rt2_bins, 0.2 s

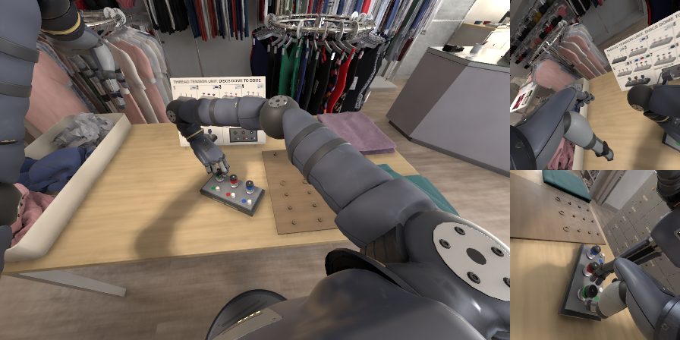R 548 -115 90, 0 0 -100, -92 -40 0, 33, tips 15 23 124, 23 71 125, 6 71 125, -10 40 66, -21 39 59. L 609 47 377, 0 0 -100, -100 0 0, 96, tips 15 12 123, 21 -106 124, 4 -106 125, -13 -107 122, -28 -104 102. Base. Camera 120 -37 545, 59 -32 -74, -47 -88 0

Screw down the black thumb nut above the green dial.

0 128 128 128 128 128 128 184 128 131 128 128 126 128 128 126 128 128 128 128 128 128 128 128 128 128 128 128 128 0 128 128 128 128 128 128 128 128 128 128 128 128 128 128 128 128 128 128
